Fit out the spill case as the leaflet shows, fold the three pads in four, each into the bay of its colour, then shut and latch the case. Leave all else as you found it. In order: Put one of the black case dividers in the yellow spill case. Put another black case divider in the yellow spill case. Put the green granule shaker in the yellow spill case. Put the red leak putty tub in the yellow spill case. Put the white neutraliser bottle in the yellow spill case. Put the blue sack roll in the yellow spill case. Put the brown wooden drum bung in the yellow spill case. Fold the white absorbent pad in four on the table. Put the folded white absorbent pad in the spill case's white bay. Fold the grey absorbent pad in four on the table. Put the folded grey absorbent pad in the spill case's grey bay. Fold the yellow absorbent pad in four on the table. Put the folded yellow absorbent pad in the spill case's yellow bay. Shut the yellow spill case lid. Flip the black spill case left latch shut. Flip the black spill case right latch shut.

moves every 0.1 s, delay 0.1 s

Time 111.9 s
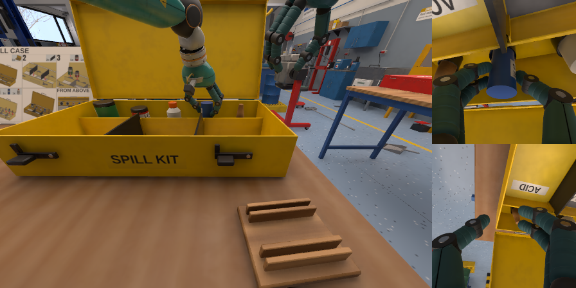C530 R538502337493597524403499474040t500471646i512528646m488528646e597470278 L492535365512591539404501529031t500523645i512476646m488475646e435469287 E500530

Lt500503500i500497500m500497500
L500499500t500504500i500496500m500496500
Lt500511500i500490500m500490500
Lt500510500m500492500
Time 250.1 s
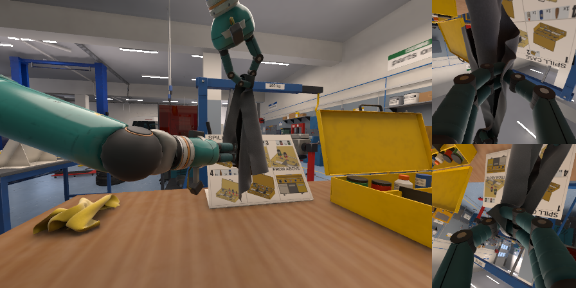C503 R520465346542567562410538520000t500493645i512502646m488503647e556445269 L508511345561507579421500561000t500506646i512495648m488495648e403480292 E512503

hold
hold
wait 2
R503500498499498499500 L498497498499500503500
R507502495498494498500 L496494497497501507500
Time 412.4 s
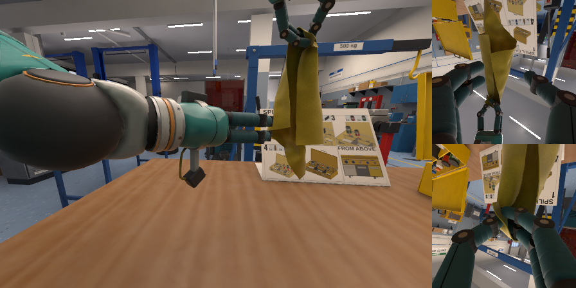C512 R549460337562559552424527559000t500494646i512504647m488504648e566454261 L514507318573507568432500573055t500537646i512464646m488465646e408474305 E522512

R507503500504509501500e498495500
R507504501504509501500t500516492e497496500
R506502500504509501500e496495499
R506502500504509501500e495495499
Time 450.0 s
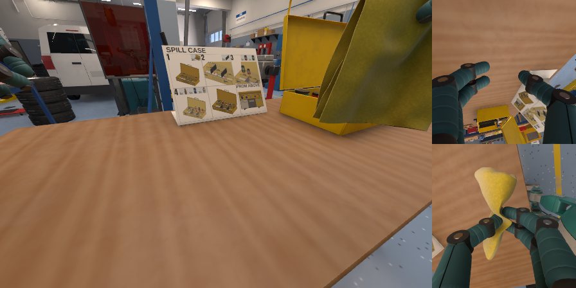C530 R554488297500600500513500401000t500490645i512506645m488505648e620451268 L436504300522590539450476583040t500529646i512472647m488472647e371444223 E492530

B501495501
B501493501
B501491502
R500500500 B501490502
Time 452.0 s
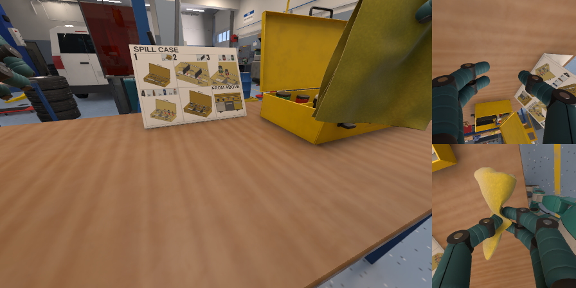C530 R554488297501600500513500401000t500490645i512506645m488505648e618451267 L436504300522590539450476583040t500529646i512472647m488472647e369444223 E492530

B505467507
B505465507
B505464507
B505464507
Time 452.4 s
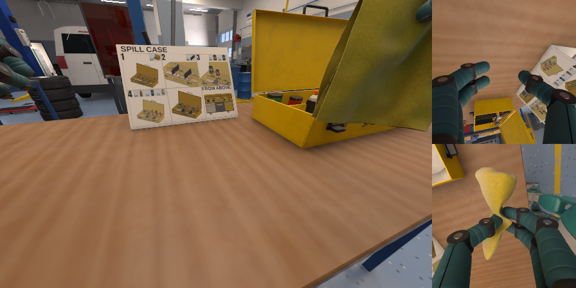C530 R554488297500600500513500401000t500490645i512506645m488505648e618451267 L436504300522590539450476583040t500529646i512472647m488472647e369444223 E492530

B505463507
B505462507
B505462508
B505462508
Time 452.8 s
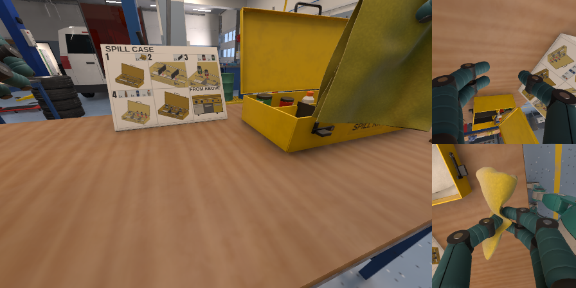C530 R554488297500600500513500401000t500490645i512506645m488505648e618451267 L436504300522590539450476583040t500529646i512472647m488472647e369444223 E492530

B505461507
B505460507
B505460508
B506460508
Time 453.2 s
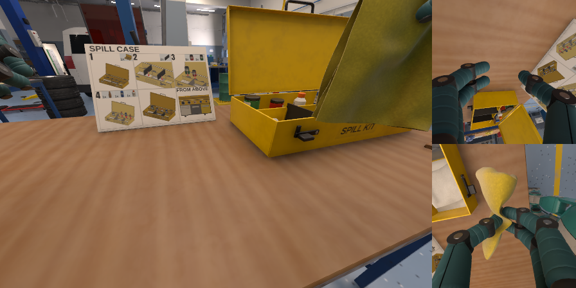C530 R554488297500600500513500401000t500490645i512506645m488505648e618451267 L436504300522590539450476583040t500529646i512472647m488472647e369444223 E492530

B506460508
B505460508
B505460508
B506460508
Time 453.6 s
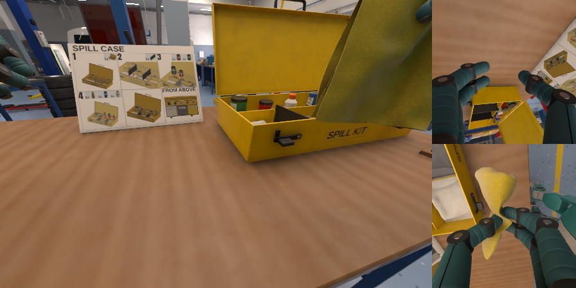C530 R554488297500600500513500401000t500490645i512506645m488505648e620451267 L436504300522590539450476583040t500529646i512472647m488472647e371444223 E492530

B506460508
B505460508
B505461507
B505462507
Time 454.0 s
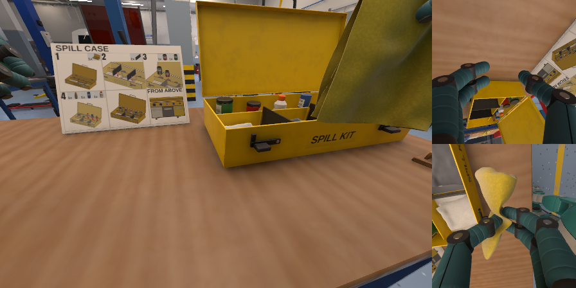C530 R554488297500600500513500401000t500490645i512506645m488505648e618451267 L436504300522590539450476583040t500529646i512472647m488472647e369444223 E492530

B505462508
B505462508
B505462507
B505463507
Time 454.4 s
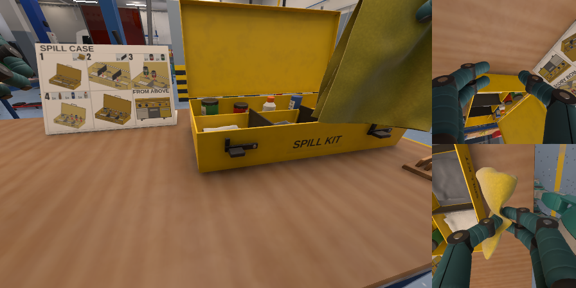C530 R554488297500600500513500401000t500490645i512506645m488505648e618451267 L436504300522590539450476583040t500529646i512472647m488472647e369444223 E492530

B505464507
B505465507
B505466507
B504467506
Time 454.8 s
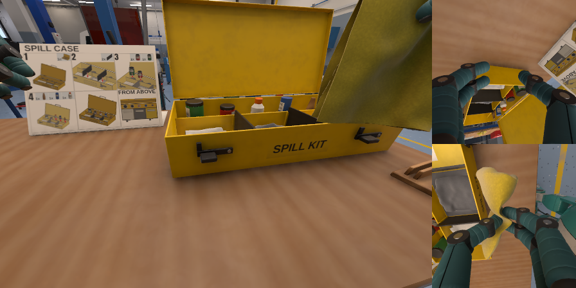C530 R554488297500600500513500401000t500490645i512506645m488505648e618451267 L436504300522590539450476583040t500529646i512472647m488472647e369444223 E492530

B504468506
B504469506
B504470506
B504471506
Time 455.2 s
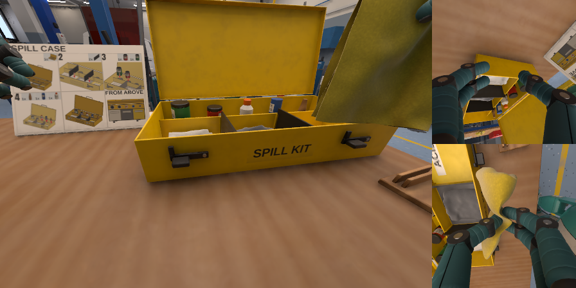C530 R554488297500600500513500401000t500490645i512506645m488505648e618451267 L436504300522590539450476583040t500529646i512472647m488472647e369444223 E492530

B504472505
B504474505
B503475505
B503477505
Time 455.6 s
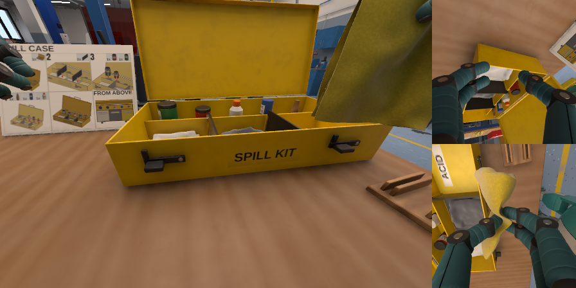C530 R554488297500600500513500401000t500490645i512506645m488505648e620451268 L436504300522590539450476583040t500529646i512472647m488472647e371444223 E492530

B503478504
B503479504
B502481504
B502483503
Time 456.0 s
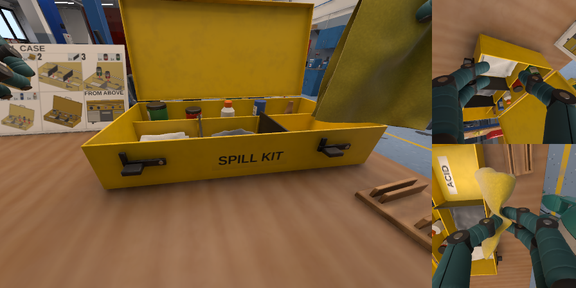C530 R554488297500600500513500401000t500490645i512506645m488505648e620451268 L436504300522590539450476583040t500529646i512472647m488472647e371444223 E492530

B502484503
B502485503
B502487503
B502489502
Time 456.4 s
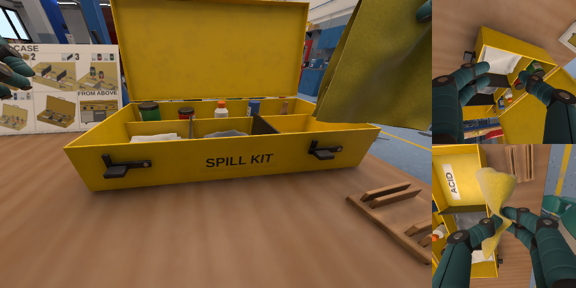C530 R554488297500600500513500401000t500490645i512506645m488505648e619451267 L436504300522590539450476583040t500529646i512472647m488472647e370444223 E492530

B501491502
B501493501
B501494501
B500496501
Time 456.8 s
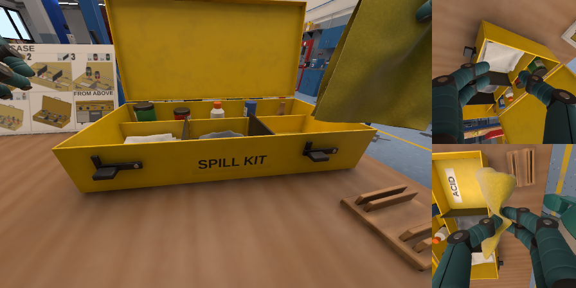C530 R554488297500600500513500401000t500490645i512506645m488505648e620451268 L436504300522590539450476583040t500529646i512472647m488472647e371444223 E492530

B500497501
hold
hold
hold
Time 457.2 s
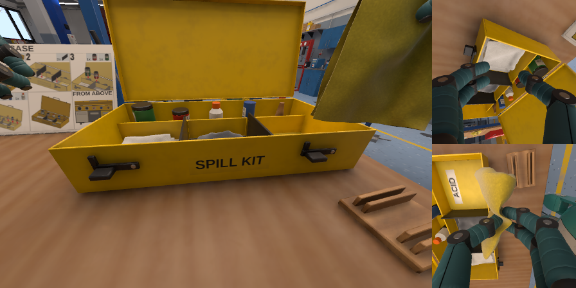C530 R554488297500600500513500401000t500490645i512506645m488505648e620451268 L436504300522590539450476583040t500529646i512472647m488472647e371444223 E492530

E498499
E484496
E457490
E431484
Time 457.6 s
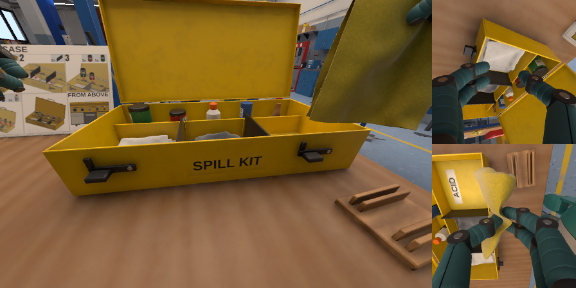C530 R553488298500600500515500401000t500490645i512506645m488505648e619451270 L434504299521590539448476582040t500529646i512472647m488472647e371444221 E491530

E420482
E432485
hold
hold
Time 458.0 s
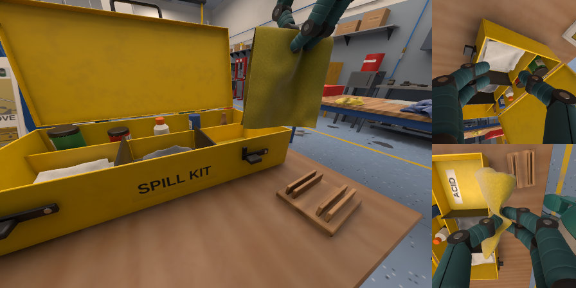C526 R529490310500600500543500410000t500490645i512506645m488505648e601453303 L416506276508590544426476563040t500529646i512472647m488472647e379446183 E474526

hold
hold
hold
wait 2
R501508500499500499500
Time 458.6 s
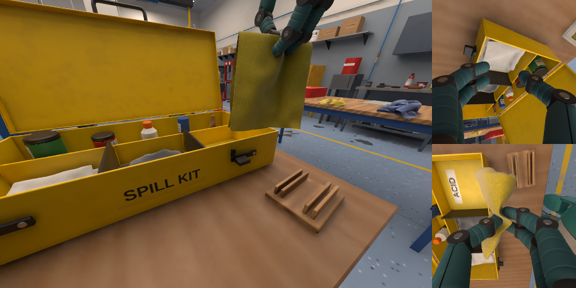C525 R524490312500600500549500413000t500490645i512506645m488505648e596453309 L413506270506590544422476558040t500529646i512472647m488472647e382446175 E470525

R502516501498500499500
R503524501497500498500
R505530501496500497500
R505533501495500497500
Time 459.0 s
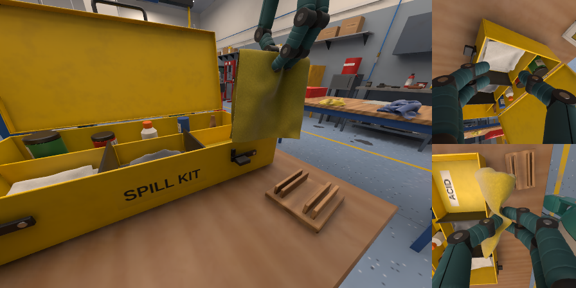C525 R525495312501600498549497413000t500490645i512506645m488505648e596456310 L413506270506590544422476558040t500529646i512472647m488472647e382446175 E470525

R503531503496500497500
R498525508496500498500
R493520513496500498500
R491516515496500498500
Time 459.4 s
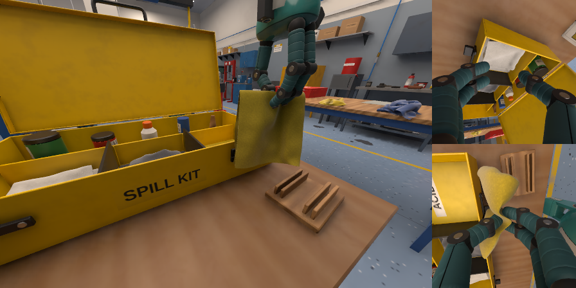C525 R526510314506599490549488414000t500490645i512506645m488505648e596462311 L413506270506590544422476558040t500529646i512472647m488472647e382446175 E470525

R490514516497500498500
R489513517497500498500
R489513517497500498500
R489512517498500499500
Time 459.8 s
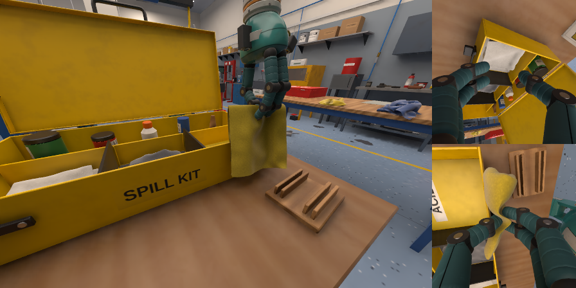C525 R522517321509598484548481414000t500490645i512506645m488505648e589467314 L413506270506590544422476558040t500529646i512472647m488472647e382446175 E470525

R489511517498500499500e484504505
R490510517
R490510517499500499500
R491510517
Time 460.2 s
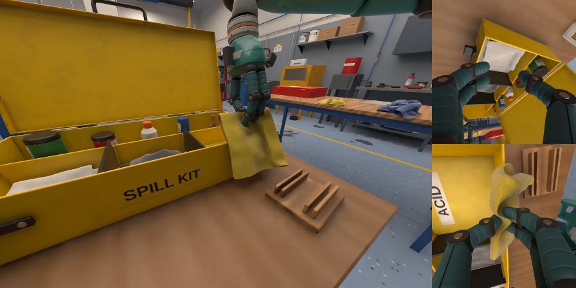C525 R517521327511597480548477415000t500490645i512506645m488505648e581470317 L413506270506590544422476558040t500529646i512472647m488472647e382446175 E470525

R491510516
R493510514
R494512512502500501500
R494514512
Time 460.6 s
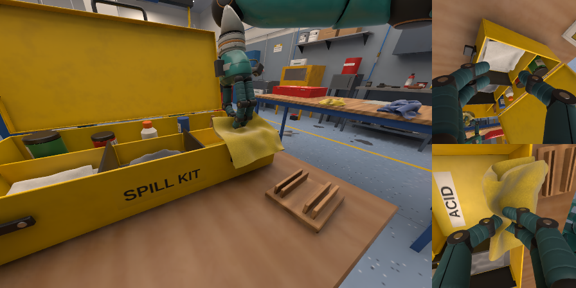C525 R513526335512597479548476415000t500490645i512506645m488505648e575472318 L413506270506590544422476558040t500529646i512472647m488472647e382446175 E470525

R495515513503500501500
R494514512503500502500
R495512510503500502500
R496509507
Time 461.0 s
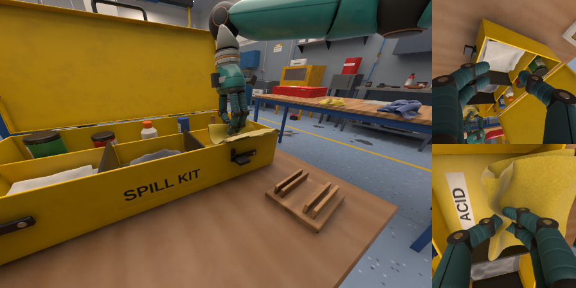C525 R511532341510598483548480415000t500490645i512506645m488505648e572475318 L413506270506590544422476558040t500529646i512472647m488472647e382446175 E470525

R497507504
hold
hold
hold
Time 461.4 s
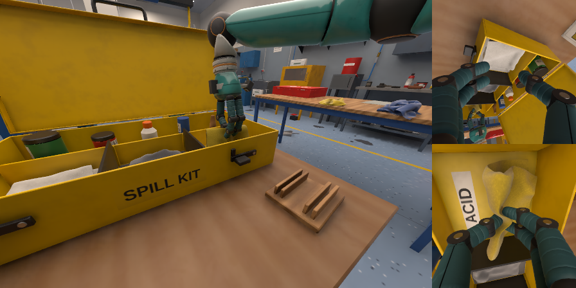C525 R509535343509598484548482414000t500490645i512506645m488505648e571477318 L413506270506590544422476558040t500529646i512472647m488472647e382446175 E470525

hold
R495506509504500502500
R490512517508500504500
R489515519508500505500
R490514517508500505500
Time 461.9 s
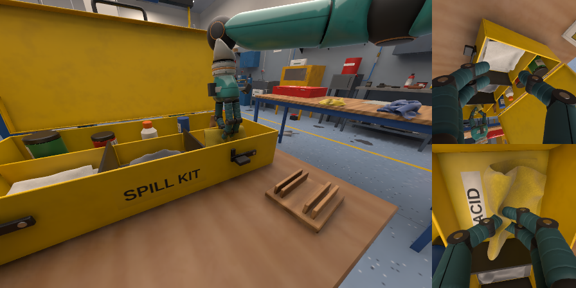C525 R507538347506599490549488413000t500490645i512506645m488505648e570478318 L413506270506590544422476558040t500529646i512472647m488472647e382446175 E470525

R494509510
R498503503
hold
hold
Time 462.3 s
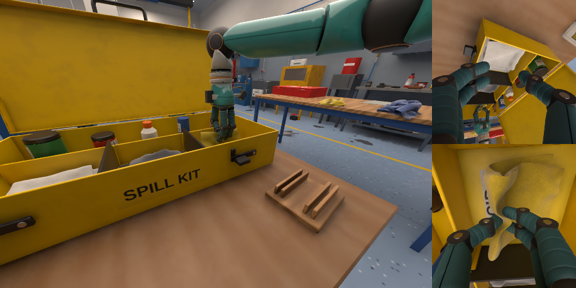C525 R504542352502600497549497413000t500490645i512506645m488505648e569480318 L413506270506590544422476558040t500529646i512472647m488472647e382446175 E470525

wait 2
R498506504502500501500
R495511508503500502500
R496509505502500501500
hold
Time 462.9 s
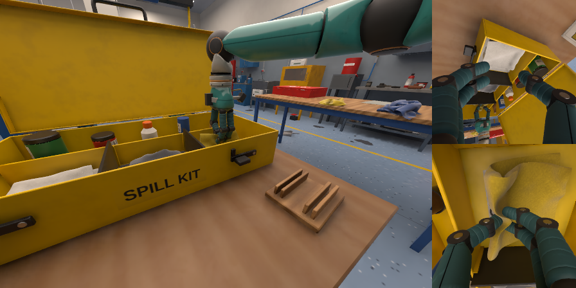C525 R503545354500600499549499413000t500490645i512506645m488505648e568481318 L413506270506590544422476558040t500529646i512472647m488472647e382446175 E470525

hold
hold
R500499501
R499497502t500504497i500500499m500496497
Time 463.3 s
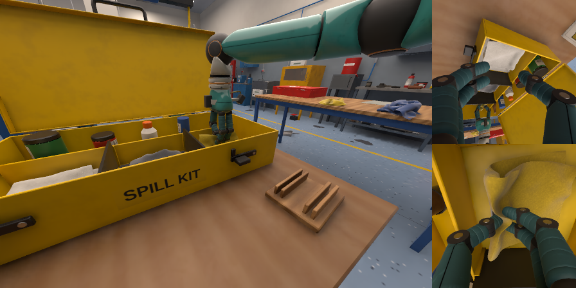C525 R503545354500600500549500413000t500490645i512506645m488505648e568482318 L413506270506590544422476558040t500529646i512472647m488472647e382446175 E470525

R499496502t500494500i500509501m500508499
R499496501t500487500i500515501m500516499
R499495501t500487501i500515501m500516499
R499495502m500511500
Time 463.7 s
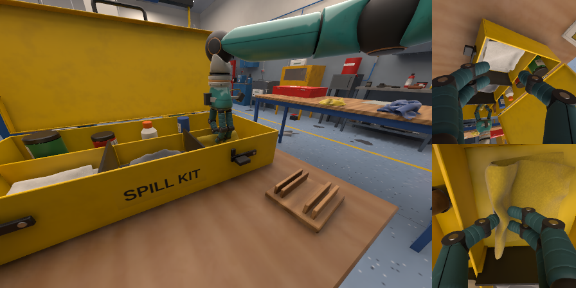C525 R502544355500600500549500413016t500482645i512516646m488515646e568481318 L413506270506590544422476558040t500529646i512472647m488472647e382446175 E470525

R499493502i500504500
R499491502t500499500
R499486503e499490501
R499483502e499488501
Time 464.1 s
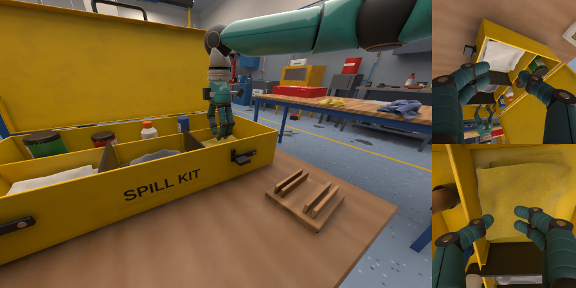C525 R502540355500600500549500413028t500477645i512522646m488522646e567480318 L413506270506590544422476558040t500529646i512472647m488472647e382446175 E470525

R501481500
R502480498
R502484498
R502489498
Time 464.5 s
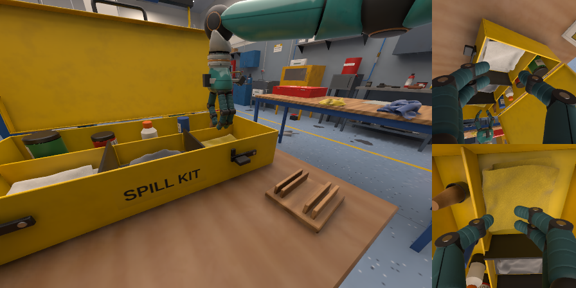C525 R502531355500600500549500413028t500477645i512522646m488522646e567475319 L413506270506590544422476558040t500529646i512472647m488472647e382446175 E470525

R501494499
hold
hold
hold
E508491
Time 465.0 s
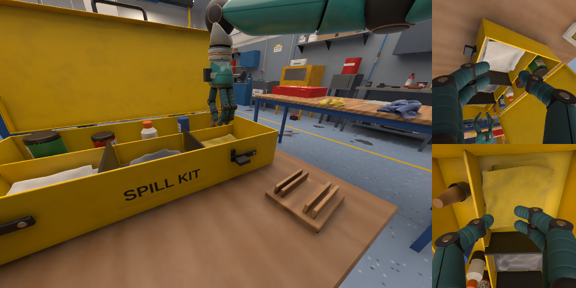C525 R503529355500600500549500413028t500477645i512522646m488522646e568473319 L413506270506590544422476558040t500529646i512472647m488472647e382446175 E470525

E531468
E559441
E578422
E575425
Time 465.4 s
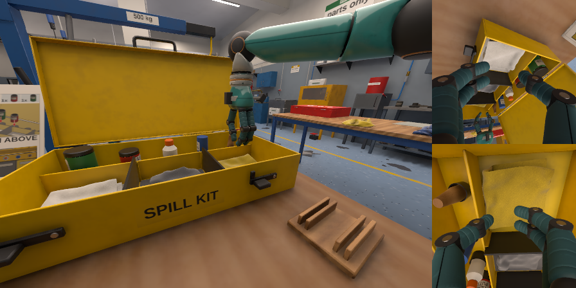C516 R523533353500600500535500406028t500477645i512522646m488522646e581477307 L421510283512590543432476569040t500529646i512472647m488472647e375450193 E479516

E552448
hold
hold
hold
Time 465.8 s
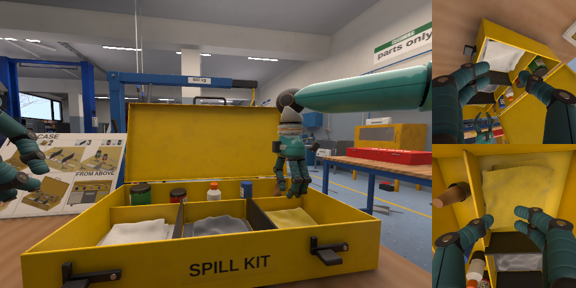C503 R550538346500600500514500401028t500477645i512522646m488522646e597482288 L435515300521590539449476583040t500529646i512472647m488472647e371455222 E492503

hold
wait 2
R499490500504500501500t500497500i500503500m500503500
R497478500507500501500
R495467500510500502500
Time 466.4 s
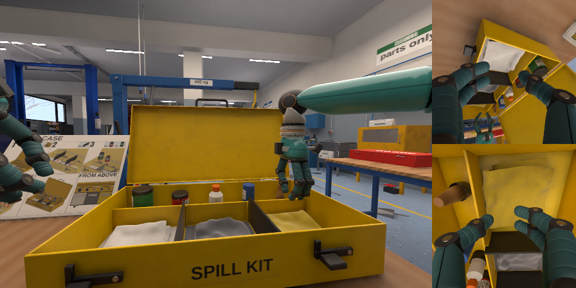C503 R551538345500600501513501401029t500477645i512522646m488522646e598482287 L435515300522590539449476583040t500529646i512472647m488472647e371455223 E492503

R491463501513500502500
R486461504515501502500
R481461507515500502500
R478461509515500502500
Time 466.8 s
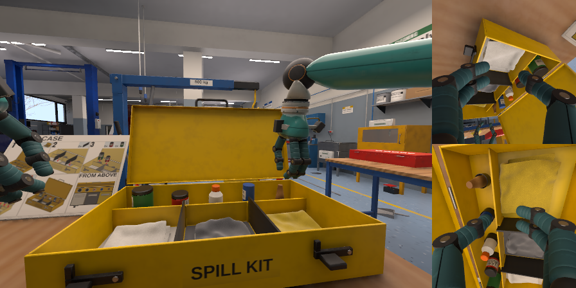C503 R546521347497598521512522403034t500474645i512525646m488525646e602476285 L435515300522590539449476583040t500529646i512472647m488472647e371455223 E492503

R477461511514500502500
R478463512514500502500e490484503
R478465512515500502500
R477465511515500502500
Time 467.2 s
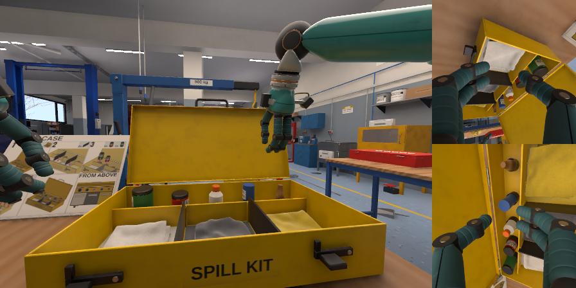C503 R536504352495590542511543410034t500474645i512525646m488525646e599469286 L435515300522590539449476583040t500529646i512472647m488472647e371455223 E492503

R476466511514500502500
R474467513514500502500
R473469514514500502500
R473471514513500501500
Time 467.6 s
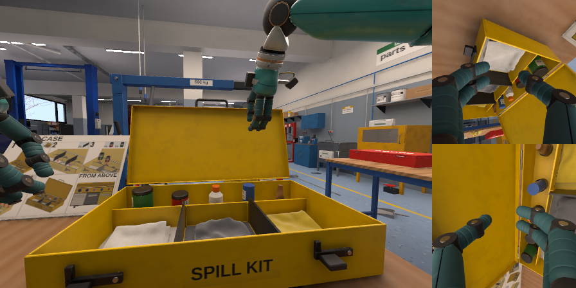C503 R526489358492579561510562422034t500474645i512525646m488525646e593465288 L435516300522590539449476583040t500529646i512472647m488472647e371455223 E492503

R473471515513500501500
R472470515513500502500
R471470515513500502500
R474476516512500502500
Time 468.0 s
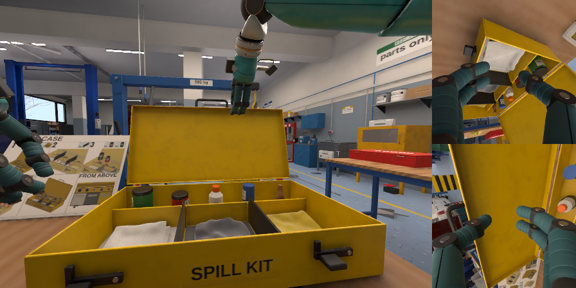C503 R513475365491565575508576435034t500474645i512525646m488525646e583461290 L435516300522590539449476583040t500529646i512472647m488472647e371455223 E492503

R478482517510500501500
R482487519507500501500
R484490519506500501500
R486493519505500501500
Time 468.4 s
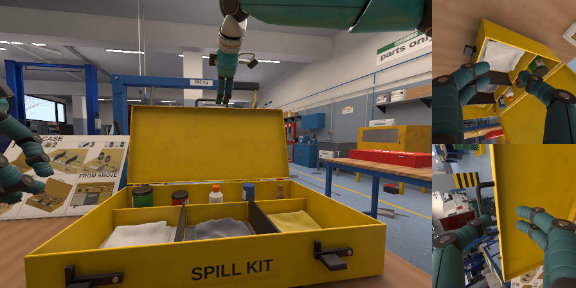C503 R503466373490553584506585447034t500474645i512525646m488525646e573459292 L435516300522590539449476583040t500529646i512472647m488472647e371455223 E492503

R489493518504500501500
R492494515503500500500
R494496510503500500500
R496498505
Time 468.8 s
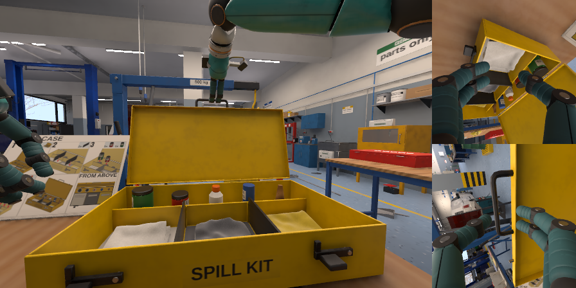C503 R498463381489548587506588452034t500474645i512525646m488525646e565458293 L435516300522590539449476583040t500529646i512472647m488472647e371455223 E492503

hold
hold
hold
R500502505
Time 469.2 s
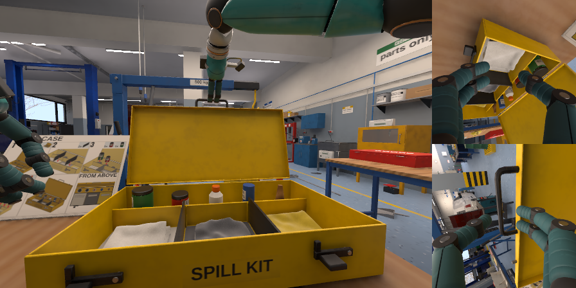C503 R497462382489547588506588453034t500474645i512525646m488525646e564458293 L435516300522590539449476583040t500529646i512472647m488472647e371455223 E492503

R500504509
R499505512
R498504514
R497502516
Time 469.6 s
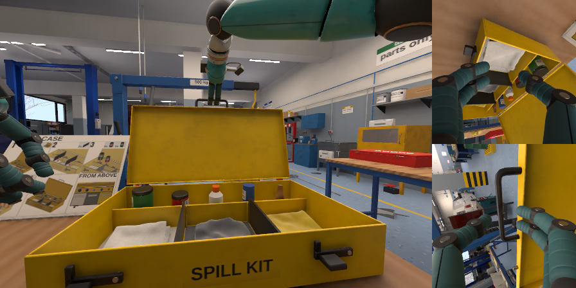C503 R497464386489547588506588453034t500474645i512525646m488525646e562459293 L435516300522590539449476583040t500529646i512472647m488472647e371455223 E492503

R498500517
R498499515
R498500511
R499501506
